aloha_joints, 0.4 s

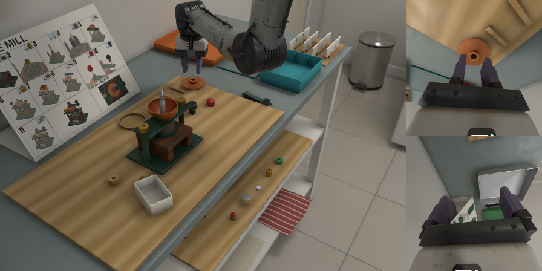R joints 49 24 -36 87 46 -115 35, 583 -214 1225, 0 0 -100, 0 100 0, 94. L joints 0 -5 -117 89 3 -93 -41, -123 -113 931, 0 1 -100, 37 -93 -1, 32. Torso joints 633. Base. Camera 829 525 1526, -68 -42 -60, -53 85 0
[0.005, -0.080, -2.049, 1.550, 0.045, -1.624, -0.710, 0.34, 0.853, 0.413, -0.625, 1.520, 0.809, -2.010, 0.606, 1.00, 0.633, 0.000, 0.000, 0.000]

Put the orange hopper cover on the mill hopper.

[-0.042, -0.096, -2.034, 1.426, 0.008, -1.536, -0.638, 0.34, 0.853, 0.413, -0.626, 1.521, 0.809, -2.010, 0.606, 1.00, 0.633, 0.000, 0.000, 0.000]
